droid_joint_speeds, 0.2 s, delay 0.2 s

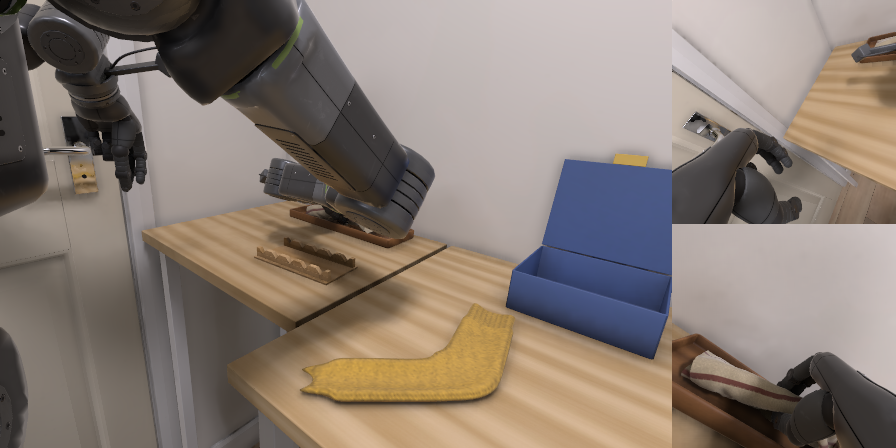R joints 38 44 -46 78 -15 -77 91, 578 -502 28, 29 -45 -85, 46 -71 53, 4, tips 14 35 124, 24 56 126, 6 53 125, -10 43 56, -22 42 51. L joints 80 2 -84 104 43 -104 96, 408 -98 152, 0 0 -100, -100 -4 0, 36, tips 15 -22 124, 24 -72 125, 6 -72 125, -10 -41 66, -21 -39 60. Torso joints 328. Base. Camera -242 -285 273, 93 -22 -30, -22 -97 3

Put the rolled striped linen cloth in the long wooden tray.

[0.00, 0.00, 0.00, 0.00, 0.00, 0.00, 0.00, 0.81, -0.004, -0.073, 0.010, 0.005, 0.072, 0.007, 0.001, 0.075, 0.008, 0.001, 0.001, 0.022, 0.004, -0.011, 0.020, 0.00, 0.00, 0.00, 0.00, 0.00, 0.00, 0.00, 0.62, 0.000, 0.000, 0.000, 0.000, 0.000, 0.000, 0.000, 0.000, 0.000, 0.000, 0.000, 0.000, 0.000, 0.000, 0.000, 0.000, 0.000, 0.000, 0.00]
